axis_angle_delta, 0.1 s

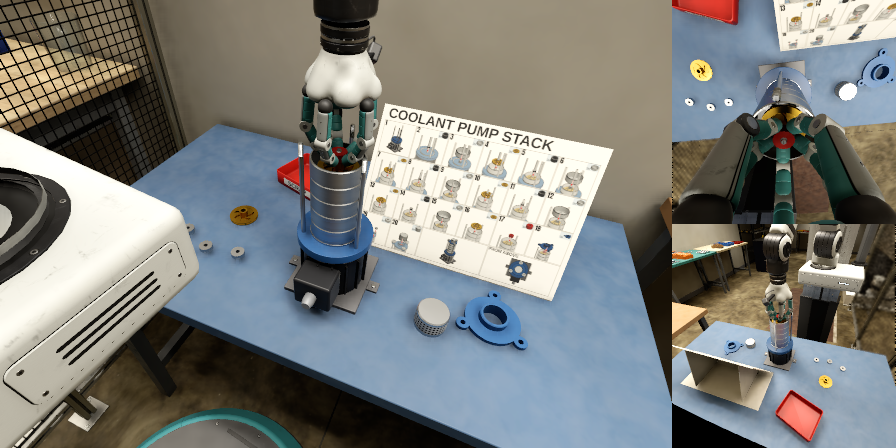R 460 -88 292, 0 0 -100, -81 -59 0, 20, tips 0 -18 147, 17 -5 146, 10 15 146, -12 14 147, -17 -7 146. Base. Camera 34 -304 584, 66 33 -68, 48 -88 3

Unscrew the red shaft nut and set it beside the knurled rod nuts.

position: -0.1 0.0 0.0; rotation: 0.02 0.00 1.00 26.3; gripper: 0.5; thumb: 0.0 1.2 -0.6; index: -1.4 0.2 -0.7; middle: -0.7 -1.4 -0.7; ring: 1.1 -1.3 -0.9; little: 1.3 0.7 -0.8
base: 0.0 0.0 0.0
